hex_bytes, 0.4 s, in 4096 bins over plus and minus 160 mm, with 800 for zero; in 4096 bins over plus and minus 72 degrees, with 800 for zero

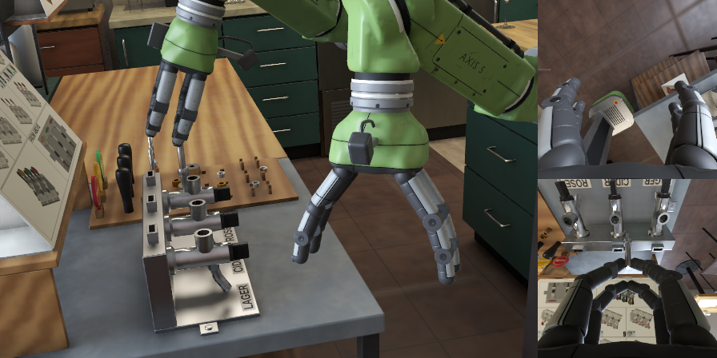R -159 263 841, -39 92 -6, 18 1 -98, 4, tips 18 -9 147, 18 11 147, -18 6 146, -18 -6 145. L 84 333 587, -8 98 -18, -92 0 39, 126, tips 18 74 147, 18 -74 147, -18 -74 147, -18 74 147. Base. Camera 501, -3 38 92, 100 7 0

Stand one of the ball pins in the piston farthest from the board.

8E1B60858800800800FFF8008397DD8007AD7D48007AC7D38008547D48047FE802800800800000800800800800800800800800800800800800800800800
